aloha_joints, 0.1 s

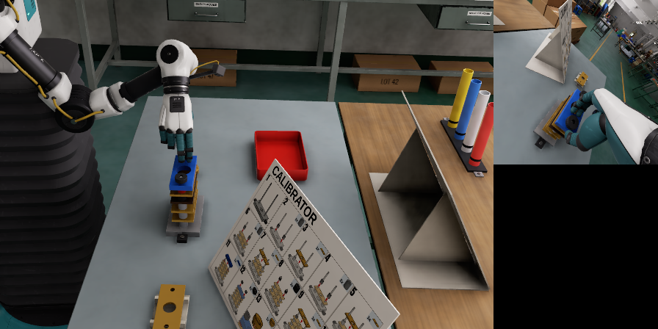R joints 26 -6 95 -47 -112 70, 454 -300 970, 0 0 -100, 2 -100 0, 35, tips 15 21 124, 24 71 126, 6 72 126, -10 40 66, -21 39 60. Torso joints 400. Base. Camera 498 -1347 1683, 8 81 -58, 100 -8 3
[0.446, -0.102, 1.655, -0.818, -1.959, 1.220, 0.37, 0.015, 0.021, 0.124, 0.024, 0.071, 0.126, 0.006, 0.072, 0.126, -0.010, 0.040, 0.066, -0.021, 0.039, 0.060, 0.400, 0.000, 0.000, 0.000]

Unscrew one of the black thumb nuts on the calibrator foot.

[0.443, -0.103, 1.657, -0.819, -1.958, 1.220, 0.28, 0.015, 0.025, 0.124, 0.024, 0.065, 0.126, 0.006, 0.066, 0.126, -0.010, 0.040, 0.065, -0.021, 0.039, 0.060, 0.400, 0.000, 0.000, 0.000]
